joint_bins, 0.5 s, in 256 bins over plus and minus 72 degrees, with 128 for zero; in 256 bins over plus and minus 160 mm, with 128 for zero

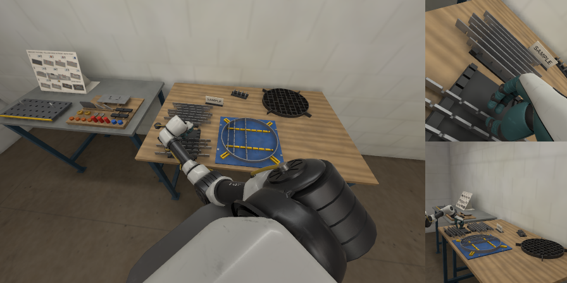R joints 27 -5 70 -31 -70 46, 580 -253 54, 0 1 -100, 75 -66 0, 12, tips 15 34 124, 24 61 126, 7 60 125, -10 40 66, -21 39 59. Torso joints 453. Base. Head -38 52. Camera 51 -49 698, 48 -38 -79, -62 -79 0

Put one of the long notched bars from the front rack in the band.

127 128 121 127 134 132 32 128 128 128 128 128 128 128 128 128 128 128 128 128 128 128 128 128 128 128 128 128
